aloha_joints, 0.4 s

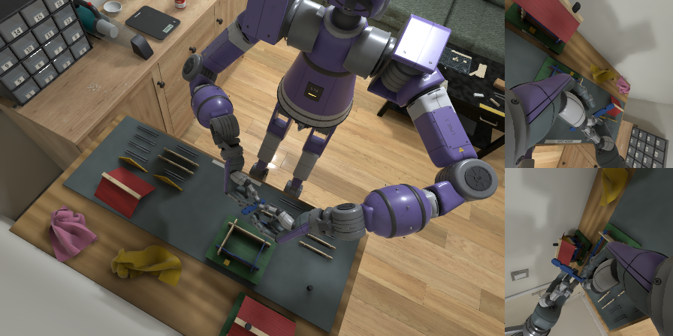R joints 29 38 -38 122 42 -44 135, 441 0 223, 26 97 1, 63 -16 -76, 0, tips 15 39 124, 24 53 125, 7 53 126, -10 43 56. L joints 86 52 -90 102 111 -31 88, 473 25 247, -17 -97 -15, -64 -1 77, 16, tips 15 -31 125, 24 -62 126, 6 -62 125, -10 -41 66. Torso joints 521. Base. Camera 739 54 970, -46 -13 -88, -45 89 11
[1.493, 0.904, -1.571, 1.777, 1.939, -0.548, 1.534, 0.17, 0.015, -0.031, 0.125, 0.024, -0.062, 0.126, 0.006, -0.062, 0.125, -0.010, -0.041, 0.066, 0.510, 0.671, -0.658, 2.130, 0.729, -0.766, 2.353, 0.00, 0.015, 0.039, 0.124, 0.024, 0.053, 0.125, 0.007, 0.053, 0.126, -0.010, 0.043, 0.056, 0.521, 0.000, 0.000, 0.000]

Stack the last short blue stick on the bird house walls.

[1.505, 0.878, -1.592, 1.784, 1.896, -0.529, 1.591, 0.00, 0.015, -0.039, 0.125, 0.023, -0.052, 0.126, 0.006, -0.054, 0.125, -0.010, -0.040, 0.065, 0.510, 0.671, -0.658, 2.130, 0.729, -0.766, 2.353, 0.00, 0.017, 0.052, 0.120, 0.023, 0.048, 0.123, 0.006, 0.046, 0.123, -0.010, 0.043, 0.056, 0.521, 0.000, 0.000, 0.000]
